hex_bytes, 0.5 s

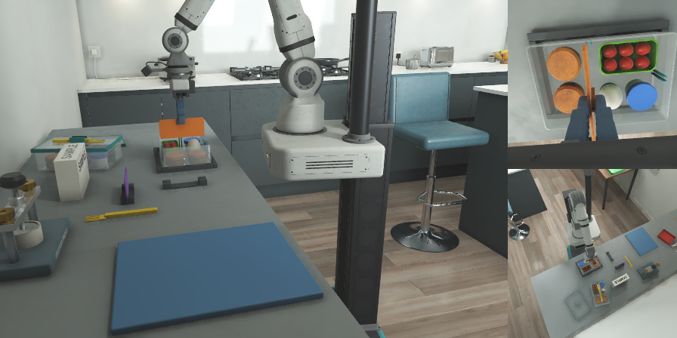R -218 256 1239, 0 100 0, -25 0 97, 7. Base. Camera 383, -1 32 95, 100 2 0

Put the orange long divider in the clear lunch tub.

7FC7FF83D800800800F4F800800800
